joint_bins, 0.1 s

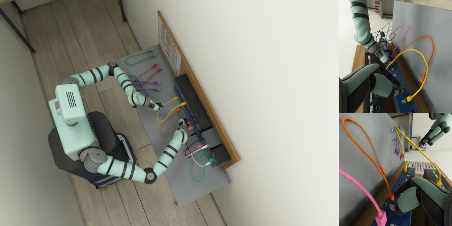R joints 59 51 -50 77 104 -44 -71, 649 -191 971, 68 0 -73, 1 100 1, 3, tips 19 27 104, 13 49 106, 6 38 53. L joints 69 30 -59 108 50 -87 28, 528 -22 1027, 66 26 -70, -36 93 0, 0, tips 13 -32 105, 14 -47 106, 5 -37 62. Torso joints 282. Base. Camera 285 -609 2576, 16 31 -94, 91 -42 2

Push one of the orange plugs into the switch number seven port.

128 128 128 129 128 128 128 14 128 128 128 128 129 128 128 128 128 128 128 128 128 128 128 128 0 128 128 128 128 128 128 128 128 128 128 128 128 128
